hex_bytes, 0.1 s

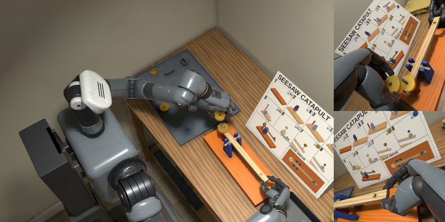R 220 1449 620, -47 37 80, 88 23 41, 7, tips 17 29 123, 25 58 125, 6 45 63, -14 43 56. L 64 1361 870, -1 100 1, -100 -1 5, 36, tips 17 -19 123, 26 -71 125, 6 -72 124, -14 -42 56. Camera 1562, -9 83 55, 99 11 0

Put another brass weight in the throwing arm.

800800800800800800FFF80080080080080080080080080080080080082E7D4826800800800C7C800800800800800800800800800800800800
